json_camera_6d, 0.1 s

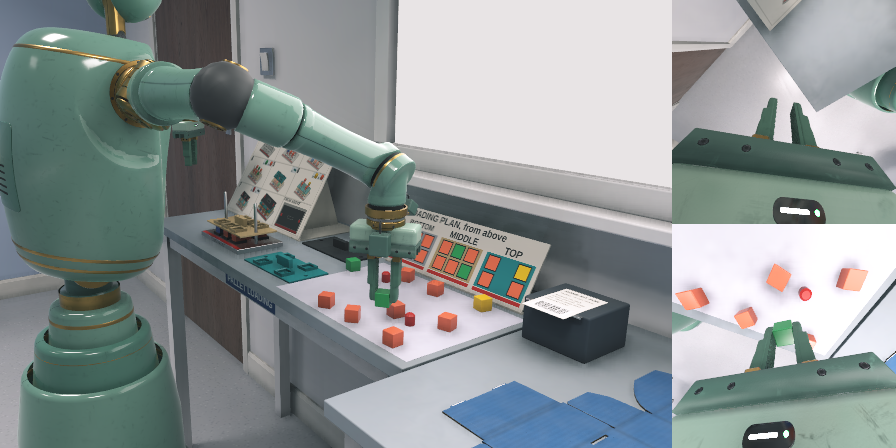R 81 117 1055, 0 97 26, 94 9 -32, 24. L -431 -187 1858, 1 97 25, -27 25 -93, 20. Base. Camera 441, 0 -97 -25
{"right": {"position": [0.081, 0.117, 1.055], "rotation": [0.328, -0.241, 0.913, 0.945, 0.088, -0.316], "gripper": 0.024}, "left": {"position": [-0.431, -0.187, 1.858], "rotation": [0.963, 0.063, -0.262, -0.269, 0.246, -0.931], "gripper": 0.020}, "base": [0.000, 0.000, 0.000]}

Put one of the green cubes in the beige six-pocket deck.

{"right": {"position": [0.074, 0.080, 1.076], "rotation": [0.327, -0.241, 0.914, 0.945, 0.091, -0.314], "gripper": 0.016}, "left": {"position": [-0.431, -0.187, 1.858], "rotation": [0.963, 0.063, -0.262, -0.269, 0.246, -0.931], "gripper": 0.020}, "base": [0.000, 0.000, 0.000]}
